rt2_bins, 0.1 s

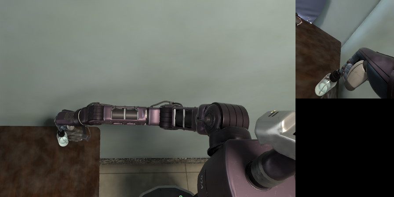R 541 -328 133, 25 3 -97, 94 -26 23, 0, tips 18 37 67, 15 39 104, 5 37 63, -8 34 55, -19 32 51. Camera 396 165 1259, -15 -49 -86, -99 6 15

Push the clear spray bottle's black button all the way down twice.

0 128 128 128 128 128 128 255 128 128 128 128 128 128 128 128 128 128 128 128 128 128 128
